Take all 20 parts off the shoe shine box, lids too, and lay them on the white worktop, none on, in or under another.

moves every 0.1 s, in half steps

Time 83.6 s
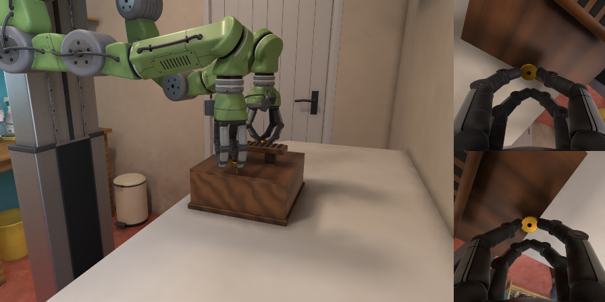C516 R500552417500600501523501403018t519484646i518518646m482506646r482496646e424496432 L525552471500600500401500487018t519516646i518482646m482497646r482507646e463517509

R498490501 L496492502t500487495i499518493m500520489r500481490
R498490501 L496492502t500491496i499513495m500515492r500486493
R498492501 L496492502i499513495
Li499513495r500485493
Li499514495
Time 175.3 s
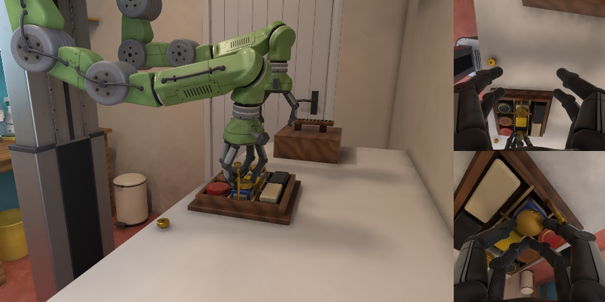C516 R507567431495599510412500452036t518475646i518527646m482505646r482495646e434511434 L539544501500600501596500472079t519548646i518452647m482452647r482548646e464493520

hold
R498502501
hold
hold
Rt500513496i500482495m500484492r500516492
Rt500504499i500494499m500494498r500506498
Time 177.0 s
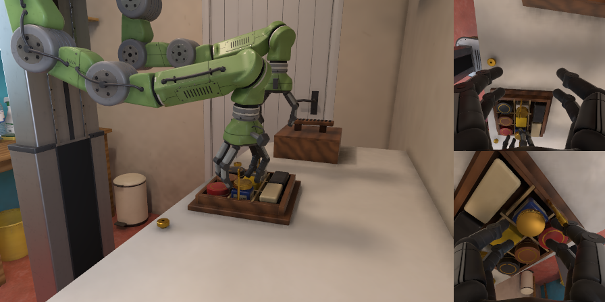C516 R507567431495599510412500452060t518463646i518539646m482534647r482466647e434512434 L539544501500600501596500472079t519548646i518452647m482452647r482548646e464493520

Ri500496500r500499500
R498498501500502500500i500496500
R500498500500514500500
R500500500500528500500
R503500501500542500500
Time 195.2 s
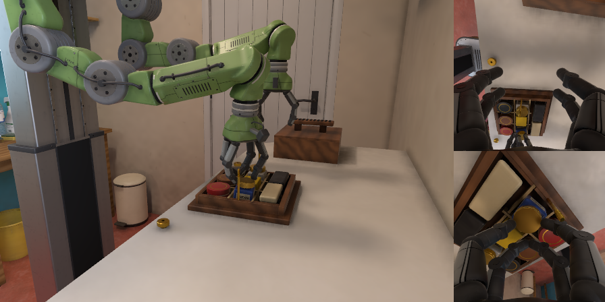C516 R507565431496599510413502452035t518473646i518524646m482504646r482493646e433511434 L538544501500600501596500472079t519548646i518452647m482452647r482548646e464493520

hold
Rm500491497
Rt500502500i500497500m500496499r500504499 L498498501
Rt500499500i500501500m500500499r500499500
Ri500501500m500501500
Rt500498500i500501500m500502500r500499500
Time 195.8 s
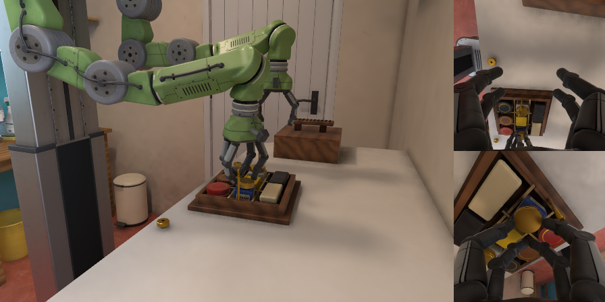C516 R507565431496599510412502452038t518472646i518526646m482506647r482491647e433511434 L539544501500600501596500472079t519548646i518452647m482452647r482548646e464493520

Rt500497500i500502500m500502500r500498500
Rt500495500i500503499m500504499r500496499
Rt500490501i500510500m500515500r500485500
Rt500489500i500512500m500523500r500477500
Rt500493500m500524500r500479500
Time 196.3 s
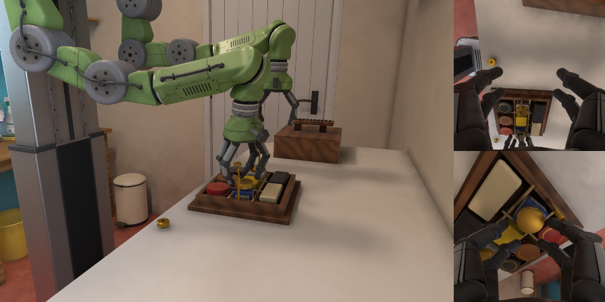C516 R507565431496599510412501452061t518460646i518537646m482523647r482474647e433511434 L539544501500600501596500472079t519548646i518452647m482452647r482548646e464493520

Rt500499500i500503500
Rt500503500i500498500m500508500
R497500499t500504500i500496500r500498500
Rt500504500
hold
hold
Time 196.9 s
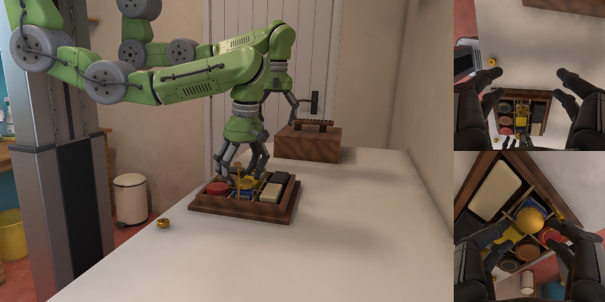C516 R507565431496599510412501452055t518465646i518535646m482535647r482465646e433511434 L539544501500600501596500472079t519548646i518452647m482452647r482548646e464493520

hold
R500498500501510502500
R501502502499524503500
R503504501498538501500
R505504502500550500500
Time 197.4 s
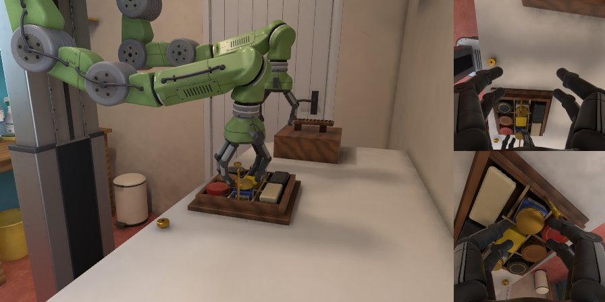C516 R508566431497599511404500471055t518465646i518535646m482535647r482465646e434512434 L539544501500600501596500472079t519548646i518452647m482452647r482548646e464493520

R504502500500558500500
R504500500500560500500
R504500500500558500500
R504498500500558500500
R506498498499558498500
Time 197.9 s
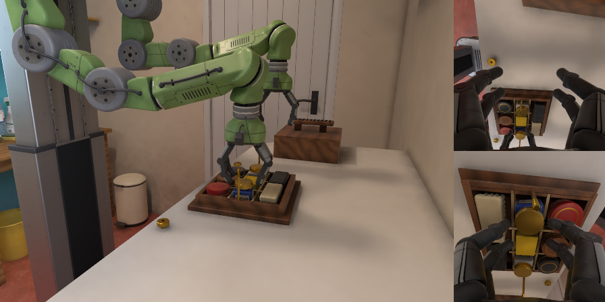C516 R510566431503599511403500525055t518465646i518535646m482535647r482465646e433515434 L539544501500600501596500472079t519548646i518452647m482452647r482548646e464493520

R506500498499558498500
R506502498500560500500
R505502496500560500500
R504502494500558500500
R502500495500558500500
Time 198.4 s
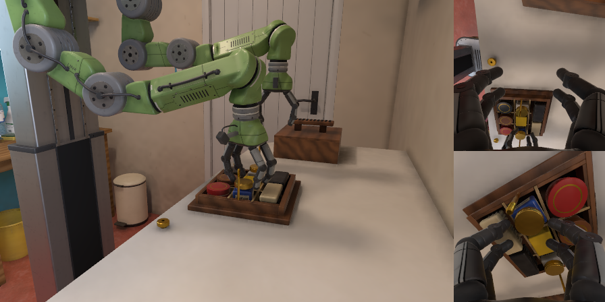C516 R512567430508599507430500572055t518465646i518535646m482535647r482465646e432518434 L539544501500600501596500472079t519548646i518452647m482452647r482548646e464493520

R502500495500558500500
R502500495499558498500
R500500494500554500500
R500500494500548500500
R500500494500536500500
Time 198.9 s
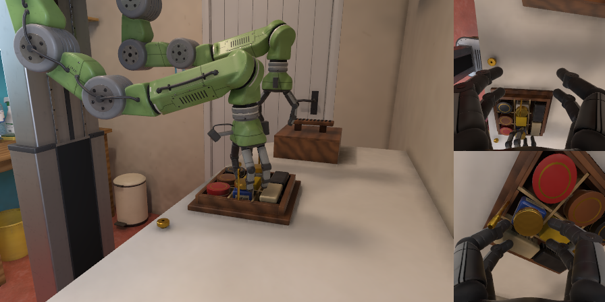C516 R513567428510599503472500596055t518465646i518535646m482535647r482465646e431519435 L539544501500600501596500472079t519548646i518452647m482452647r482548646e464493520

R500500496500526500500
R500498496500516500500
hold
hold
R496498502m500499500r500501500
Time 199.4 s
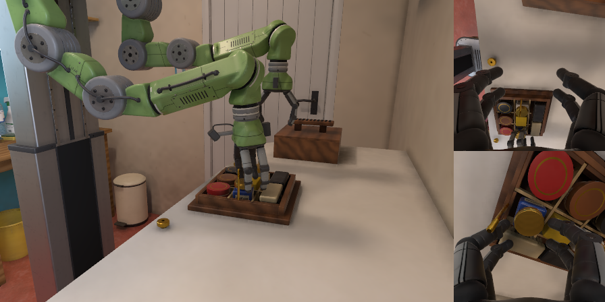C516 R514567427510599502482500598055t518465646i518535646m482535647r482465646e431519435 L539544501500600501596500472079t519548646i518452647m482452647r482548646e464493520

R496496502t500505500i500495500m500495500r500505500
hold
Rt500505500i500495500m500495500r500505500
Rt500505500i500495500m500495500r500505500
Rt500505500i500495500m500495500r500505500
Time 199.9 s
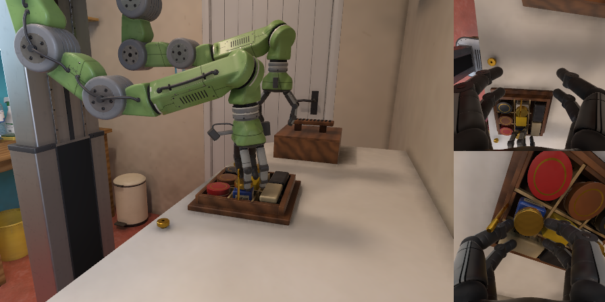C516 R514567428510599502482500598043t518471646i518530646m482529647r482471647e431519435 L539544501500600501596500472079t519548646i518452647m482452647r482548646e464493520

Rt500505500i500495500m500495500r500505500
Rt500499500i500501500m500495500r500505500
Ri500501500m500495500r500505500
Rm500495500r500505500
Rm500495500r500505500
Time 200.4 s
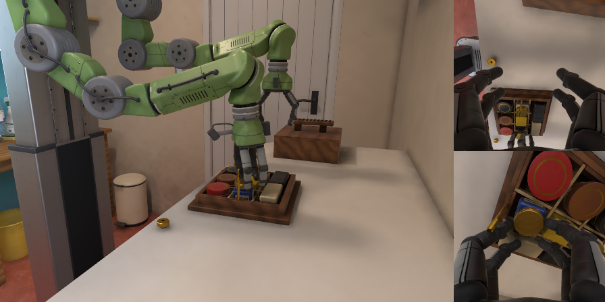C516 R514567428510599502482500598042t518471647i518529647m482521647r482479646e431519435 L539544501500600501596500472079t519548646i518452647m482452647r482548646e464493520

Rm500495500r500505500
Rm500495500r500505500
R498498501499498498500m500495500r500505500
R498498501499492498500m500495500r500505500
R497498503500482500500m500495500r500505500
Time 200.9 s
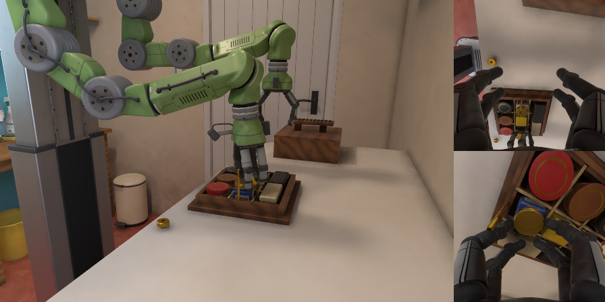C516 R514567428511599502477501597042t518471647i518529647m482513647r482487647e431520435 L539544501500600501596500472079t519548646i518452647m482452647r482548646e464493520

R497498503500472500500m500495500r500505500
R497498503500466500500m500495500r500505500
R495500504500464500500m500495500r500505500
R495500504500464500500m500494500r500505500
R493498505500464500500t500504499i500495499m500495498r500504498
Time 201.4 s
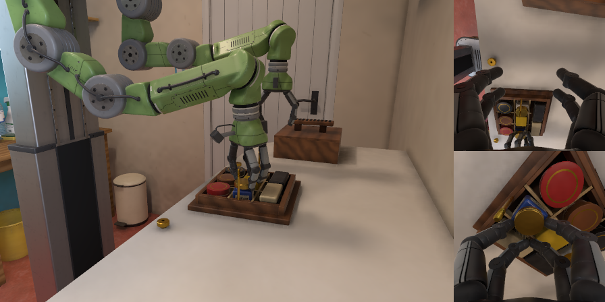C516 R513567429510599505448501586042t518471647i518529647m482507647r482493647e431519434 L539544501500600501596500472079t519548646i518452647m482452647r482548646e464493520

R493498505500462500500t500511497i500485496m500487493r500512493
R493498505502462499500t500516495i500477493m500480488r500520489
R493498503502464499500t500517495i500476492m500479488r500522488
R493498503500464500500
R493496503500462500500r500521489
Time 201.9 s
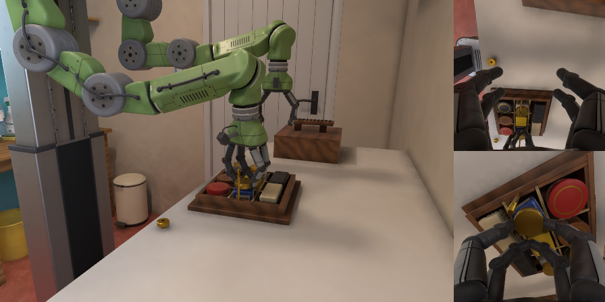C516 R512567430507599509422500563036t518474646i518526646m482505646r482494645e432518434 L539544501500600501596500472079t519548646i518452647m482452647r482548646e464493520

R493496503500462500500
R493496503500464500500
R493496503500464500500
R493496503500464500500
R492498501500464500500
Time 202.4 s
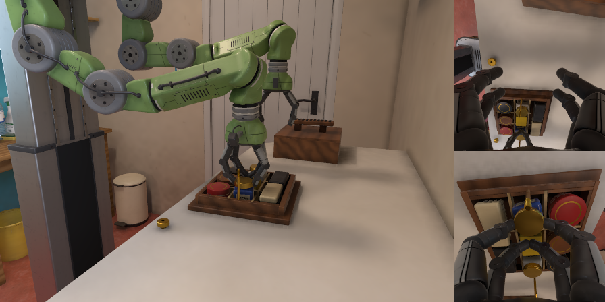C516 R510567431504599511406500533036t518474646i518526646m482505646r482494645e432516434 L539544501500600501596500472079t519548646i518452647m482452647r482548646e464493520

R493498503500462500500
R492498501500462500500
R494498500500464500500
R494498500500464500500
R492496501500462500500
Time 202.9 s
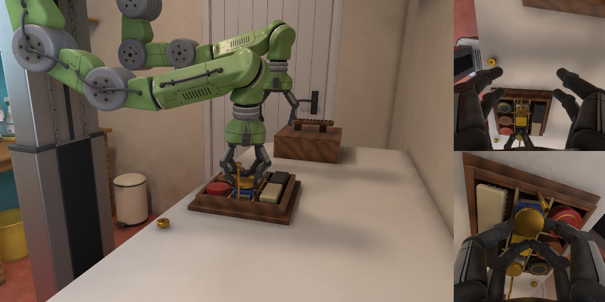C516 R509567431500599512400501498036t518474646i518526646m482505646r482494645e433515434 L539544501500600501596500472079t519548646i518452647m482452647r482548646e464493520

R491496499500462500500
R493498499500464500500
R493498499500464500500
R493498499500464500500
R495496498500468500500
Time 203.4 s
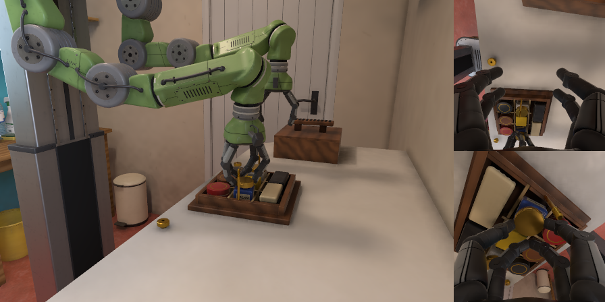C516 R508566431496599511406500465036t518474646i518526646m482505646r482494645e434513434 L539544501500600501596500472079t519548646i518452647m482452647r482548646e464493520

R495498498500472500500
R495498498500478500500
R495498498500486500500
R496498500500494500500
hold
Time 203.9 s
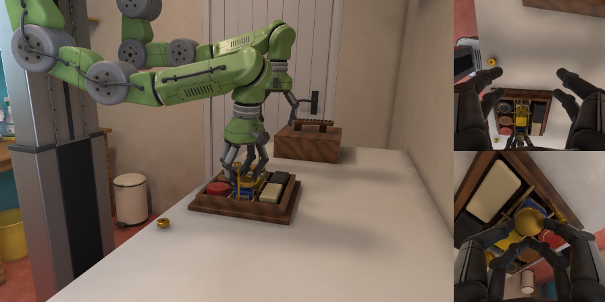C516 R507566431495599511412500452036t518474646i518526646m482505646r482494645e434511434 L539544501500600501596500472079t519548646i518452647m482452647r482548646e464493520

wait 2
R498496501
R498492501
R497488499
R497488499
R497488499
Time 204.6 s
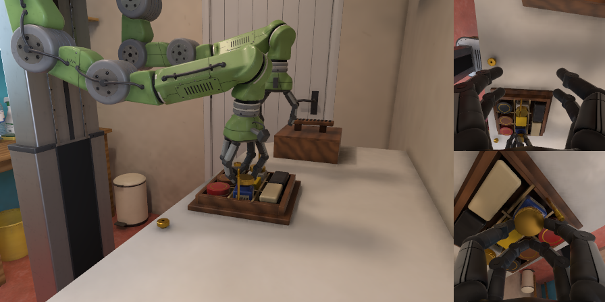C516 R507564431495599511412500452036t518474646i518526646m482505646r482494645e434511434 L539544501500600501596500472079t519548646i518452647m482452647r482548646e464493520

R496488502
R496488502
R500488500
hold
hold
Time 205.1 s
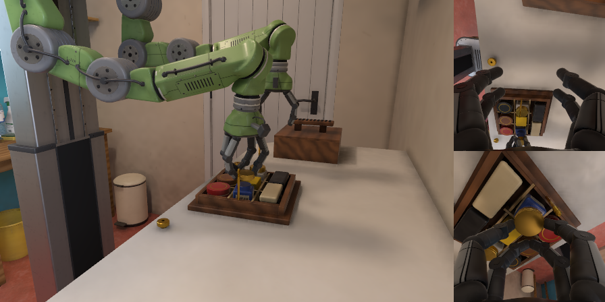C516 R507562431495599510412500452036t518474646i518526646m482505646r482494645e435510434 L539544501500600501596500472079t519548646i518452647m482452647r482548646e464493520

hold
R496482502499502498500e503504501 L492502490500502500500t500494500i500506500m500505500r500494500
R497458503499508498500 L488506481498504501500t500489500i500511500m500511500r500489500
R495434498497514499500 L483506470498506501500t500492500i500512500m500512500r500488500
R488424487498520501500 L480500461498506501500t499500500i500501500m500501500r500499500
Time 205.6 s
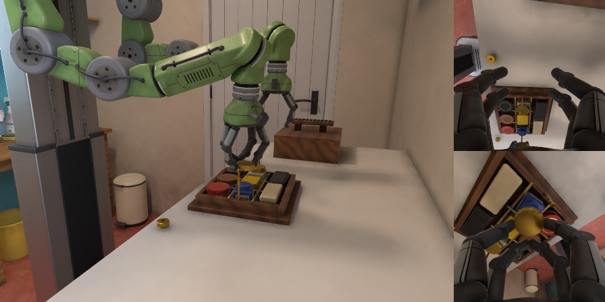C516 R507554431496599510410501457036t518474646i518526646m482505646r482494645e435508434 L537545497499600500595501470061t519539647i518462647m482461647r482539647e464494519

R471448462498526501500 L477498460498506501500t500498500i500502500m500502500r500498500
R456476436498530501500 L478498462496508502500t500489498i500515497m500515497r500485497
R447498424498532501500 L478498462496508502500t500476495i500533491m500533491r500467491
R446504421498532501500 L478496462496508500500t500497500i500503500m500504500r500496500e495512489
R447506418498530501500 L480496461496508500500t500510502i500486503m500487503r500514503
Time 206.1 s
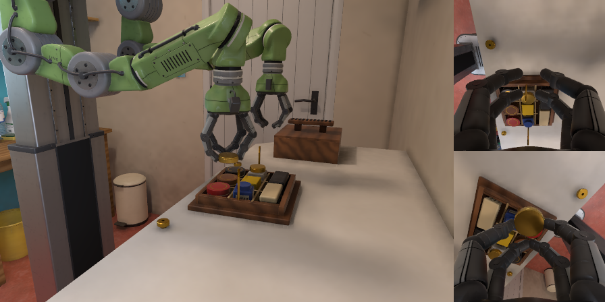C516 R497548415500600509401501483035t518474646i518526646m482505646r482494645e426507429 L532545486499600497593500463024t518523644i518483642m482483642r482517642e462495517

R450504419496530502500 L482498462498508501500m500481504
R447504422496530502500 L482498462498508501500t500506501
R443508424496530502500 L480502463496508502500
R440508423496530502500 L479502463496510502500r500501500
R442508422496530502500 L480500463496512502500
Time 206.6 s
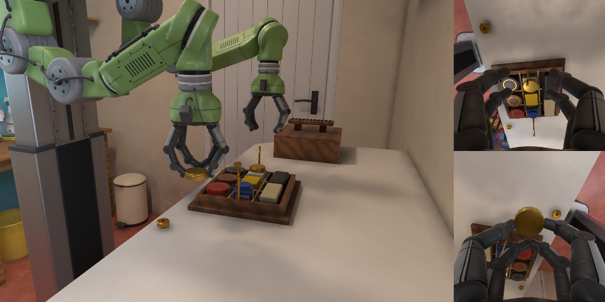C516 R483549394502600507401501511035t518474646i518526646m482505646r482494645e417510425 L527545476497600495590500456056t518537647i518464647m482464646r482536646e461496513

R443512424496530502500 L480500463496512502500
R444514426496530502500 L480500463496512502500
R443516428497528503500 L480498461498512501500
R441516429497528503500 L479498459499512503500
R444514428496530502500 L478502462497512503500
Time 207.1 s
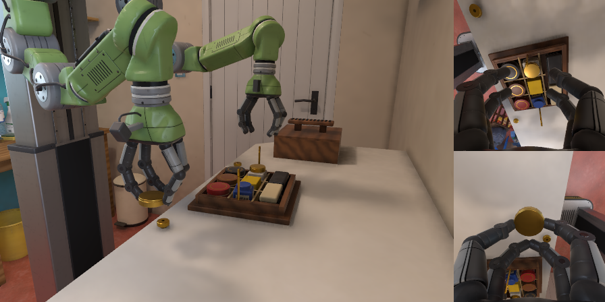C516 R468553374502600504407500538035t518474646i518526646m482505646r482494645e412513420 L522545465495600494584501446057t518537647i518464647m482464646r482536646e461496509

R446514427496530502500 L477506464496512502500
R448514426496528502500 L479514470496512500500
R449514428496528502500 L483526475498512501500
R446514427496530502500 L489534483
R445512423496530502500 L495538489498502501500
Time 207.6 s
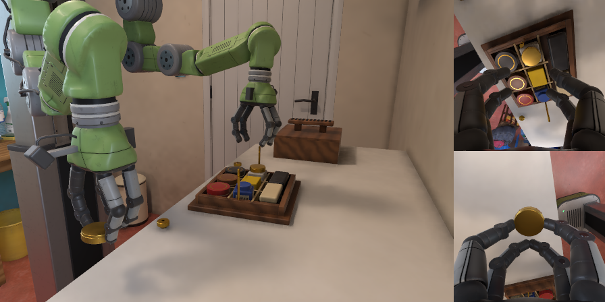C516 R454558353502600502421500561035t518474646i518526646m482505646r482494645e410515412 L518550456493600493578501438057t518537647i518464647m482464646r482536646e460498506

R447512422496528502500 L498538496
R450516425496528502500 L500540500
R458536439496528502500 L497542503
R466556453496526502500 L497542503
R481566475496520502500 L497538503
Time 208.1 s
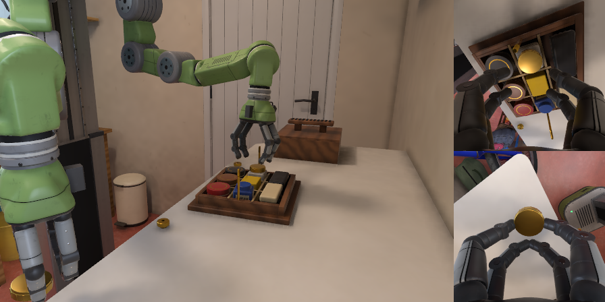C516 R442567334501600501439500580035t518474646i518526646m482505646r482494645e408517402 L518562455493599492578501438057t518537647i518464647m482464646r482536646e460504506

R493562492497512499500 L499532503
R501550502497508499500 L499524503
R502536504 L500516504
R502518504498502501500
L499502503
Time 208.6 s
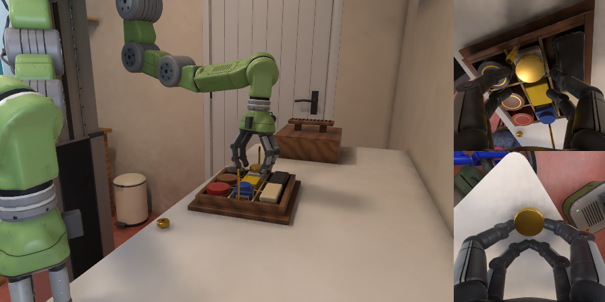C516 R442579333500600500445500584035t518474646i518526646m482505646r482494645e408520402 L518568455493599492578501438057t518537647i518464647m482464646r482536646e460506507

hold
hold
R499498503499500498500
hold
L500498504
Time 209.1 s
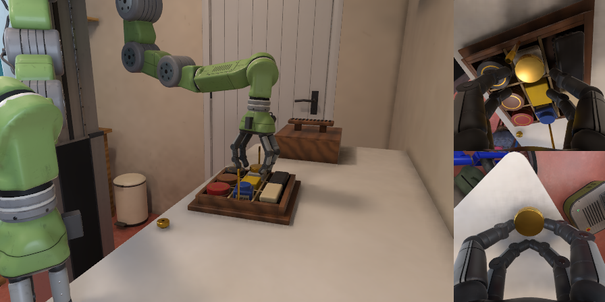C516 R442579333501600500446501584035t518474646i518526646m482505646r482494645e408521402 L518568455493599492578501438057t518537647i518464647m482464646r482536646e460507506

L500498506
hold
hold
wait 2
R499502503
R500504504
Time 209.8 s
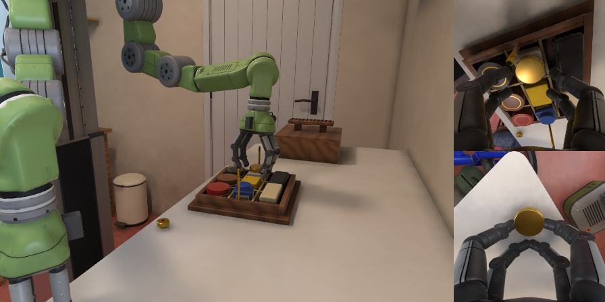C516 R442579333501600500446501584035t518474646i518526646m482505646r482494645e408521402 L518568456493599492578501438057t518537647i518464647m482464646r482536646e460506507

R500504504
R499504503
R501504502
R499504503
R499504503
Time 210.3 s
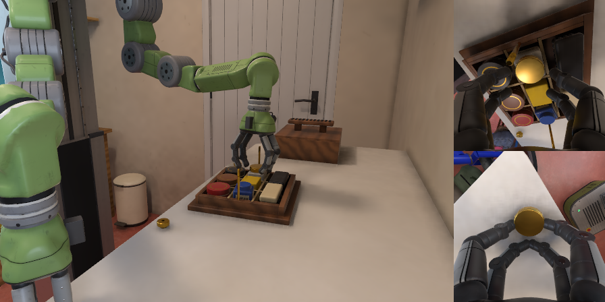C516 R442581333501600500446501584035t518474646i518526646m482505646r482494645e408521402 L518568456493599492578501438057t518537647i518464647m482464646r482536646e460506507

R498504501
R499498503
hold
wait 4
Ri499479493m500481489r500520489
Rt500507498i500490498m500490496r500510496 L499500503
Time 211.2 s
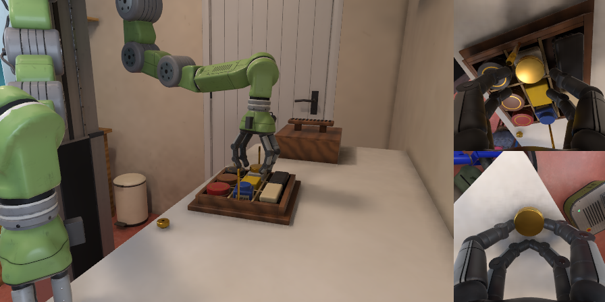C516 R442581333501600500446501584035t518474646i518526646m482505646r482494645e408521402 L518568456493599492578501438057t518537647i518464647m482464646r482536646e460506507

Rt500499500i500500501m500500501r500500501 L500502504
Ri500501500m500501500r500499500 L502504504
R499494503t500499500i500502500m500501499r500499499 L499504503
R499476503t500499500i500502500m500502499r500498499 L499502503
R500452504t500497500i500503500m500503500r500497500
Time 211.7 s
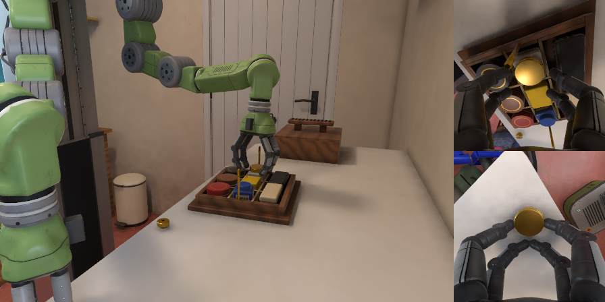C516 R442579333501600500446501584041t518472646i518528646m482507646r482492646e408521402 L518569456493599492578501438057t518537647i518464647m482464646r482536646e460507507

R504430509t500491500i500509500m500514500r500486500
R514420518500496500500t500486500i500514500m500525501r500475501
R534430536501486502500m500526500r500475500
R551448555501476502500t501495500i500506500m500518500r500483500
R561460564503472501500t501501500i500501500m500509500
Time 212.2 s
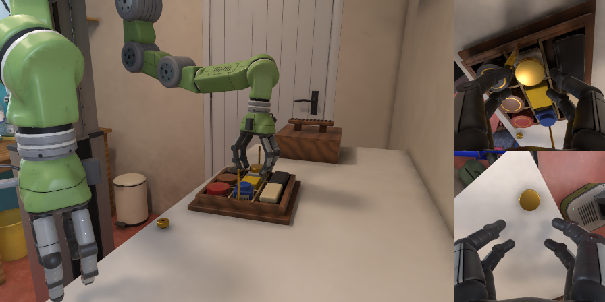C516 R448562340501600499438501579068t518458646i518542647m482534646r482466646e410517405 L518569456493599492578501438057t518537647i518464647m482464646r482536646e460507507

R563464565502472499500t500503500i500497500
R561464566502472499500t500504500i500496500r500498500
R558464567500472500500i500497500
R558466567500472500500
R559468569502472499500
